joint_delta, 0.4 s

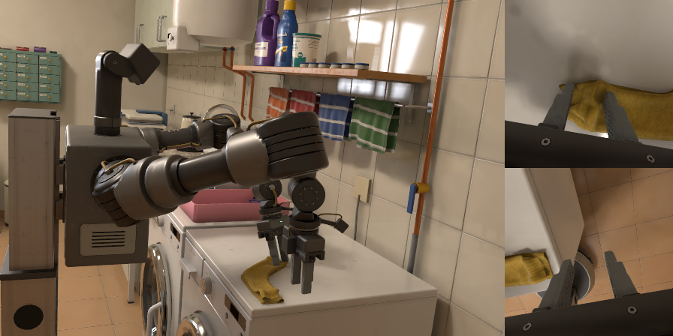R joints 126 48 -121 125 -73 14 -18, 444 -332 937, 6 0 -100, 2 -100 0, 40. L joints 102 8 -106 98 -57 0 -53, 537 -22 867, 18 -30 -94, -81 -59 4, 38. Torso joints 637. Base. Camera -50 -1242 1375, 36 92 -18, 93 -35 8

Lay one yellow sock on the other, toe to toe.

R500500500499500500500500 L498499500503500496503487 B500500500
